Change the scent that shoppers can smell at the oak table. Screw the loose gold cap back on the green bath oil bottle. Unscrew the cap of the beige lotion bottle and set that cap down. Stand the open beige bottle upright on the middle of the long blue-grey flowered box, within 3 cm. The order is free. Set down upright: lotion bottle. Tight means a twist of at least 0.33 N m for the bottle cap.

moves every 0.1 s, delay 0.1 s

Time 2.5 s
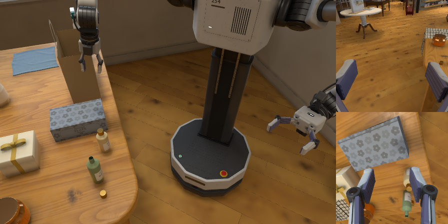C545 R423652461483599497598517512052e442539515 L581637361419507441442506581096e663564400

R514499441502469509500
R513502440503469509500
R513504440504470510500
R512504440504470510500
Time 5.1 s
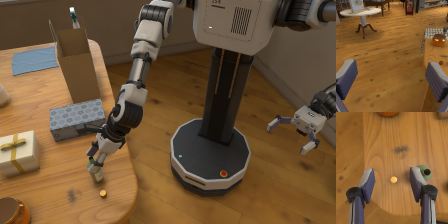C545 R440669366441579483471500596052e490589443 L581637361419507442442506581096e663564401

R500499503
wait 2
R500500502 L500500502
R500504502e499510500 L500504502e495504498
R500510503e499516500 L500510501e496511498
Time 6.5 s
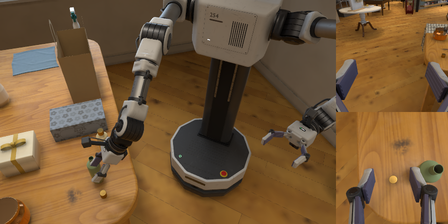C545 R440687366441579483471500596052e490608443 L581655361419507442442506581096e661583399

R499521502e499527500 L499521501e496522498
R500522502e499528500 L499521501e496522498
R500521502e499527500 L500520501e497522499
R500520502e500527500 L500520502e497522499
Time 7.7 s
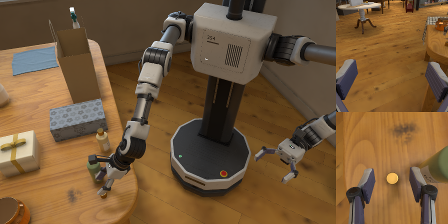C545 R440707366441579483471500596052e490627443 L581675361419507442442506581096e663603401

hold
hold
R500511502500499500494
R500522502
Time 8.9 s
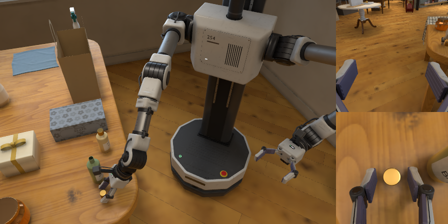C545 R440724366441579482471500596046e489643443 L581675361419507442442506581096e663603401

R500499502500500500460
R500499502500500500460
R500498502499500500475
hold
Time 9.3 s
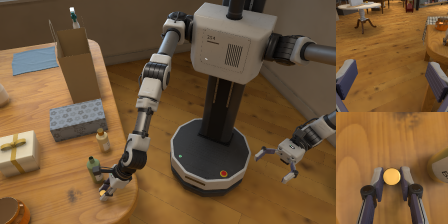C545 R440724366441579482471500596024e489643443 L581675361419507442442506581096e663603401

hold
hold
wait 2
R500483503
R500464505
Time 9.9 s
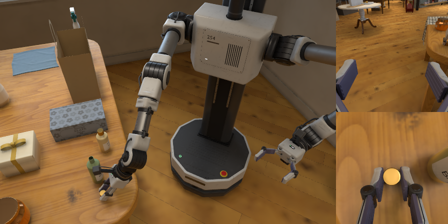C545 R440724366441579482471500596024e489641443 L581676361419507442442506581096e663603401

R500445508500499500500
R499437513501498499500
R498433517501498499500
R497434521501498499500
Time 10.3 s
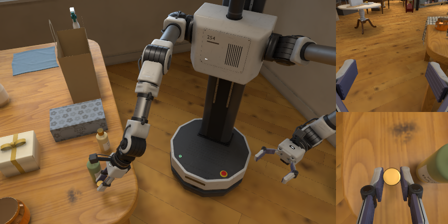C545 R439702368441579480468501595024e491614445 L581676361419507442442506581096e663603401

R496445529501497500500
R495458536501497500500
R495479538501498500500
R495494534501498499500
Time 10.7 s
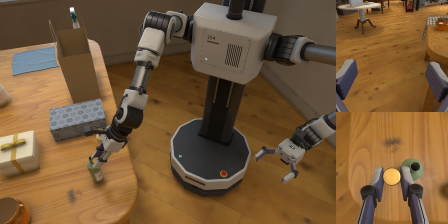C545 R438682380442578477464501593024e493592454 L581675361419507442442506581096e663603401

R497503521
R498502509
hold
hold
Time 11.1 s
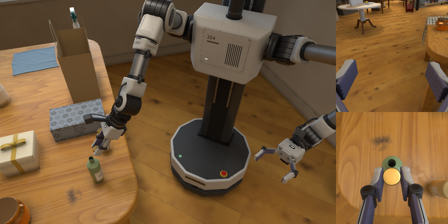C545 R437682387443579477463500593024e492589456 L581676361419507442442506581096e663603401

hold
R499499501
R497500500
R495502499499500501500
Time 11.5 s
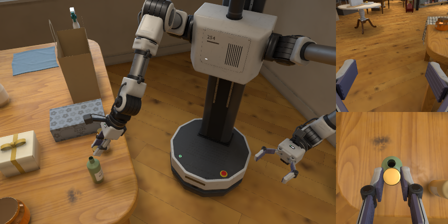C545 R437682387443579477463500593024e491590456 L581675361419507442442506581096e663603401

R494502499
R494502499
R494501500
R495502500
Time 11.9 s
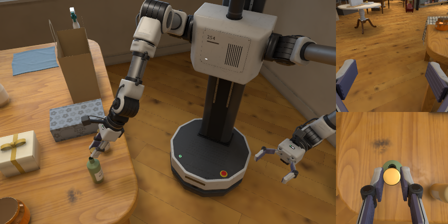C545 R434683386442578477463500593024e490591455 L581676361419507442442506581096e663603401

R495502499
R495503499
R495502499
R495502500
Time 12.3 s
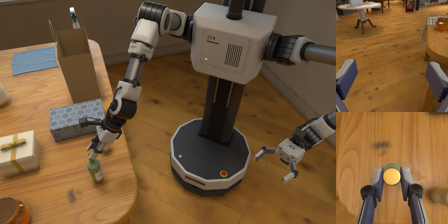C545 R432685385442578477463500593024e488593455 L581676361419507442442506581096e663603401

R495502500
R496502500
R498503500
R500505501
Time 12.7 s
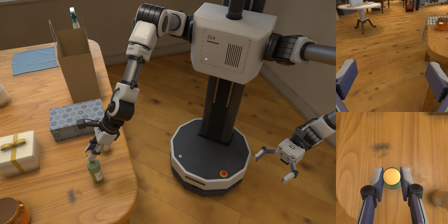C545 R431686384442578477463500593024e487595454 L581675361419507442442506581096e663603401

R500505502
R500505502
R499505502
R499506502
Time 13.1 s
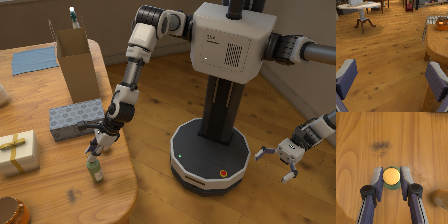C545 R431688384442578477463500593024e486596454 L581676361419507442442506581096e663603401

R500506501
R500506501
R500505501
R500505502
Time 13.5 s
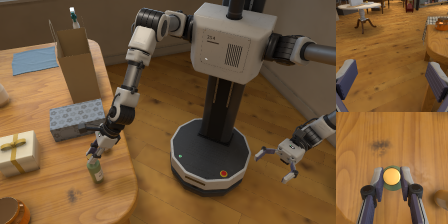C545 R431691384442578477463500593024e486598453 L581676361419507442442506581096e663603401

R500505502
R500505502
R500506502
R499499501
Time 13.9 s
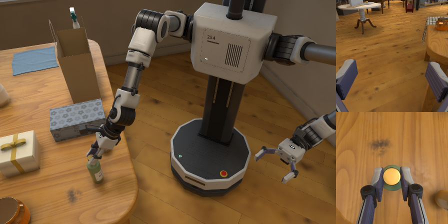C545 R431692384442578477463501593024e486599453 L582675361419507442442506581096e663603401

R499499501
hold
hold
hold
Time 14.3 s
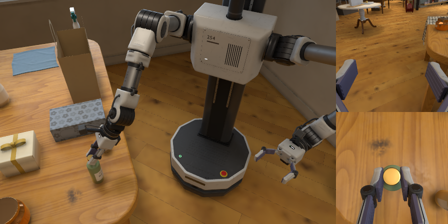C545 R431692384443579477463500593024e486598453 L581676361419507442442506581096e663603401

hold
R500500502500500500519
hold
hold
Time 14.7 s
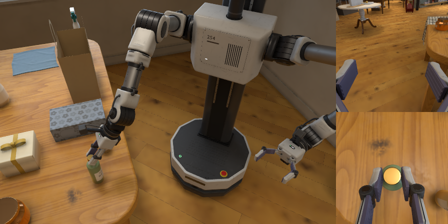C545 R431692384443579477463500593044e486598453 L581675361419507442442506581096e663603401

R500499501
R499499501503499495500
R498501502509497485500
R497502502513495476500
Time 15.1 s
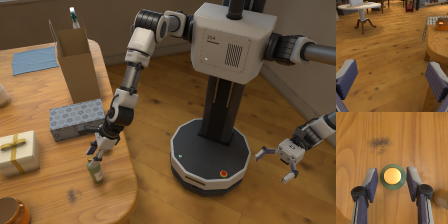C545 R431692384449584481462498592044e483599453 L582676361419507442442506581096e663603401

R497503501515493470500
R498502500514491470500
R500501500511492473500
R500501501508494478500
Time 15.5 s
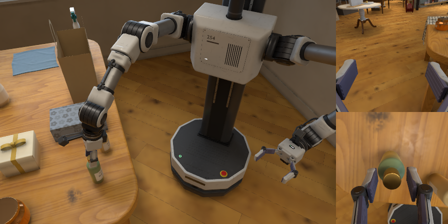C545 R430693383486599495452498588044e471613453 L581676361419507442442506581096e663603401

R501500503505496485500
R501501504502498493460
R501500504501499498460
R501499504500500500460
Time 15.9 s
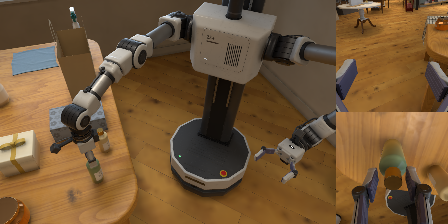C545 R430693383500600500448500586024e467625452 L581675361419507442442506581096e663603401

R500499503500500500490
R500499503500500500490
R500499503500500500490
hold
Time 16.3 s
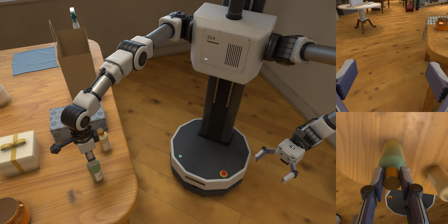C545 R430693383500600500448500585024e467626452 L581676361419507442442506581096e663603401

hold
hold
hold
hold
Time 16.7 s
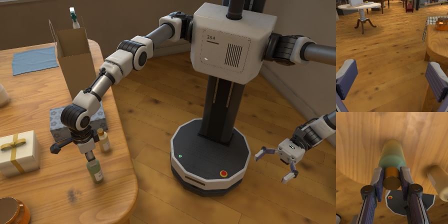C545 R430693383500600500448500586024e467626452 L581676361419507442442506581096e663603401

hold
R502499504
hold
R502499504
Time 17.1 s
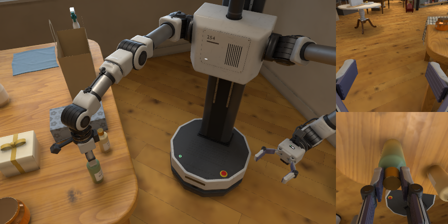C545 R430693383500600500448500586024e467625452 L581675361419507442442506581096e663603401

hold
hold
R501501503 L480504506500507496484
R501503503500502500500 L460509511500515492500
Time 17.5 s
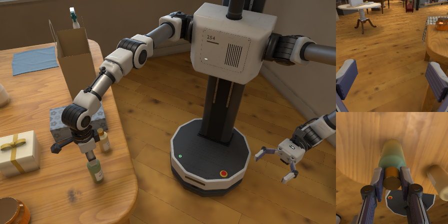C545 R430693384499600500448500586024e468625452 L579676362417508444445507583091e660602400

R499504503500511499500 L445514514500520490500
R499504503500522499500 L441515515500521490500
R500504503500536500500 L440516516500521491500
R501504503500547500500 L440515516501521493500
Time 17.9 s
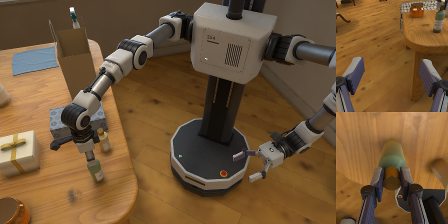C545 R430693384500600500474500597024e467626452 L556682367407520469472513595080e627596394

R501504503500553500500 L440515516502520495500
R501504503500555500500 L439515515502519496500
R501504503500555500500 L439515515503518497500
R501504502500554499500 L440515515504517498500
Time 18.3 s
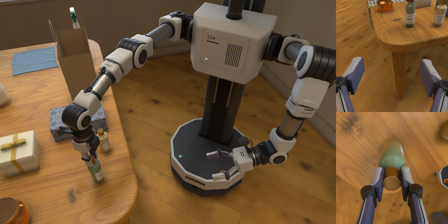C545 R430693384499600500547501588024e468624452 L532689373404527496499511599080e597600397

R501504502500554499500 L441515516504517499500
R501504503500555500500 L441515515504516500500
R501504503500555500500 L441515515505515501500
R501504503500555500500 L441514515505514502500
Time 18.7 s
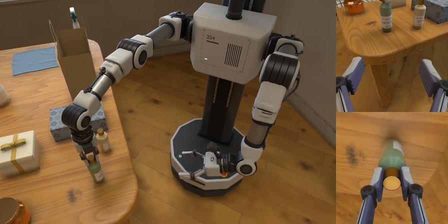C545 R430694384499600500595501532024e468625452 L507695379406527520522504597080e576611402

R501504503500554499500 L441514514504512503500
R501504503499555499500 L441514514504511505500
R501504503499555499500 L442514514503510507500
R501504503500555500500 L443513513502508508500
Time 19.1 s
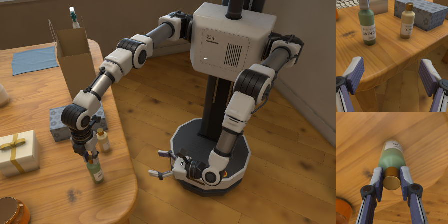C545 R430694384500600499586500450024e467624452 L480702386410519540541500591080e564631406

R501504503500554499500 L447512512502504508500
R502504503500554500500 L455510510502500508500
R502504503500555500500 L468507507502498506500
R502504503500556500500 L479504504503497503500
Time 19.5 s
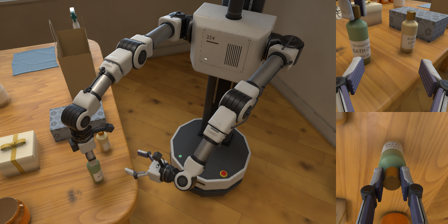C545 R430694384500600500538500407024e468625452 L464706390410511543543501590080e559656413

R501504503500555500500 L491501501
R501504503500555500500 L498500500
R502504503500555500500
R502504503500551500500
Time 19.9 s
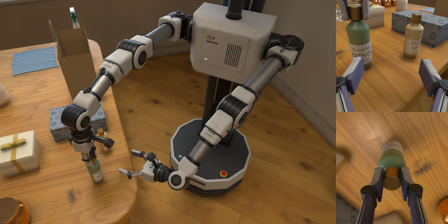C545 R430694384500600500463500407024e467625452 L461706390410509542542500591080e559661414

R502504503500534500500
hold
hold
hold
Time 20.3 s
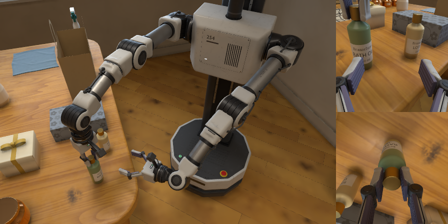C545 R430694384500600500438500422024e467625452 L461707389409509541541500591080e559661414

hold
R503488504
R505473505500498500500
R515463511499497500500
R527466520500496500500
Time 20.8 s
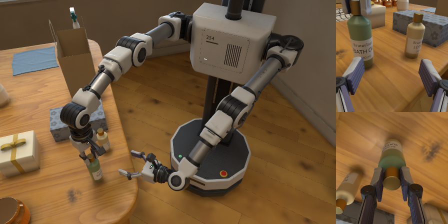C545 R430688384500600499439500421024e469614454 L460707389409509541541500591080e559661414

R538473524500496500500
R545485522501496500500
R548495513501496500500
R547499501501496499500
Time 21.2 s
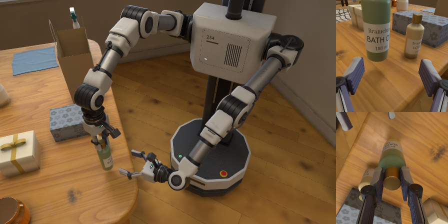C545 R446680393499600499443499418024e479592459 L461706389409509541541500591080e559661414

R541499492501497499500
R535499488
R525499491500499499500
R513499496
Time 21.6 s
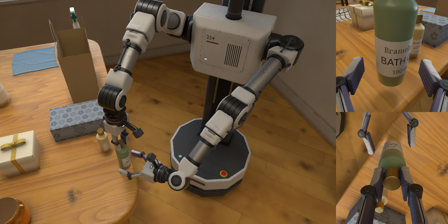C545 R461680389499600500446500416024e489591456 L461707389409509541541500591080e559661414

R504499499
hold
hold
hold
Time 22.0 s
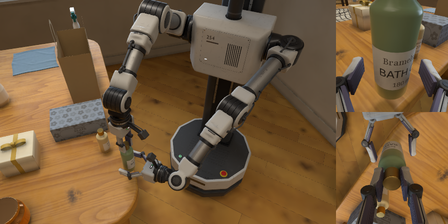C545 R462680389500600500447500416024e489591456 L461707389409509541541500591080e559661414

hold
R501499500
R502499499
hold
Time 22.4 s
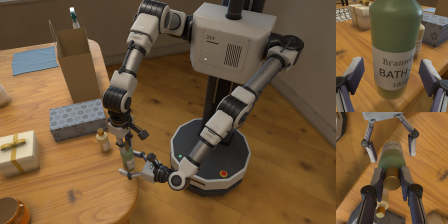C545 R462680388500600500447500415024e489591455 L461707389409509541541500591080e559661414

hold
hold
L503498503500500500460
L502498503500500500460
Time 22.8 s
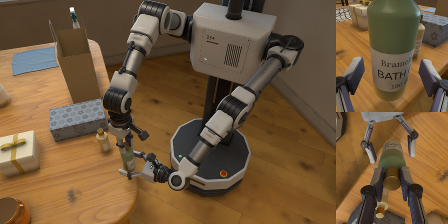C545 R463680388500600500447500415024e489591455 L461707389409509541541500591080e559660414

L502498502500500500460
L502498502500500500460
L503498502500500500490
L503498503500500501490
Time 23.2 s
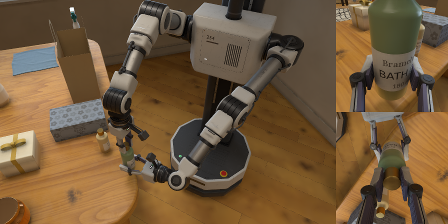C545 R463680388501600500447500416024e489592455 L461707389409509541541500591046e559661414

R501498501499501501500 L503498503500500501490
R501498501499506501500
R501498501499513500500
R500499500499521500500 L503498502500500500500
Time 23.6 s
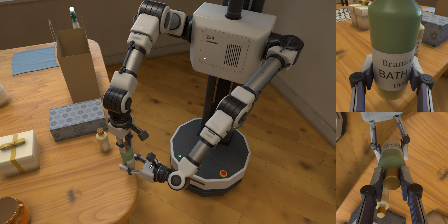C545 R463680388500600500442500418024e489591455 L461707389409509541541500591046e559661414

R500499500499525500500
R501498501499527501500
R501498501499528501500
R501498501500528501500
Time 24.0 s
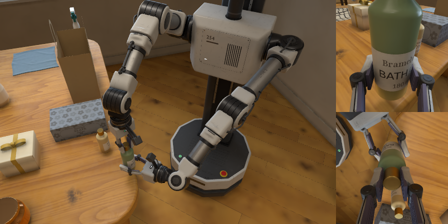C545 R463680388500600500418500442024e489591455 L461707389410509542542500591046e559661414

R500499500500526500500
R501499501499495500500 L502498502500500500500
hold
hold
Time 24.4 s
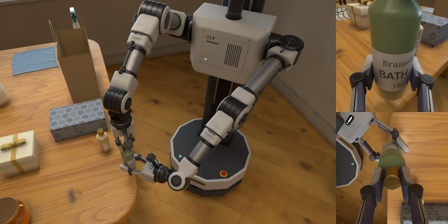C545 R463680388500600499412500453025e489591456 L461707389410509542542499591046e559662414

hold
R502498501
L503498504500501499534
hold
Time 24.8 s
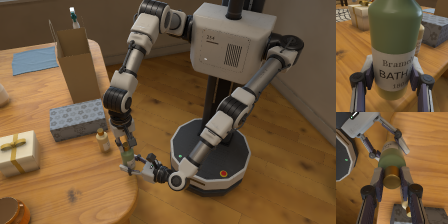C545 R463680388500600499413500451024e489591456 L461707389410509542542500591046e559662414

hold
hold
hold
hold
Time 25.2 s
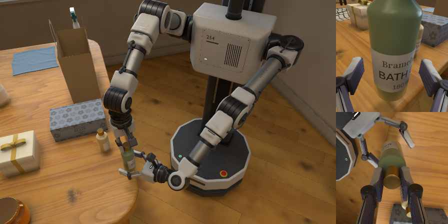C545 R463680388500600499413500450024e489591456 L461707389410510542543499591080e559662414

R498498503
R484498509501499500500
R468498513
R451499509500499500500
